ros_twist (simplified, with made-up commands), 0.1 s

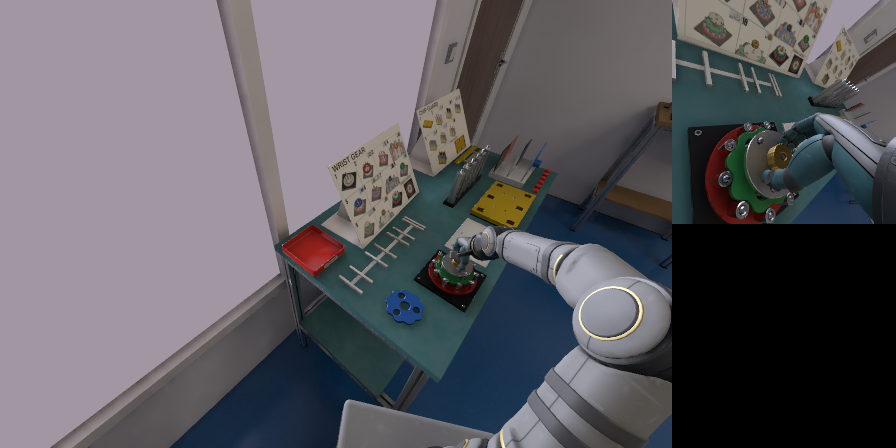R 564 -67 885, -3 -1 -100, 100 7 -3, 36, tips 13 15 104, 18 64 106, 3 64 105. Base. Camera 20 176 1483, 72 15 -68, 20 -98 0

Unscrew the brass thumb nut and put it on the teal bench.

twist: {linear: {x: 0.003, y: -0.004, z: -0.003}, angular: {x: 0.03, y: -0.05, z: -1.66}}
gripper: {position: 0.037}
thumb: {thumb_x: 0.000, thumb_y: 0.000, thumb_z: 0.000}
index: {index_x: 0.000, index_y: 0.011, index_z: -0.002}
middle: {middle_x: 0.000, middle_y: 0.000, middle_z: 0.000}
cmd_vel: {linear: {x: 0.000, y: 0.000}, angular: {z: 0.00}}
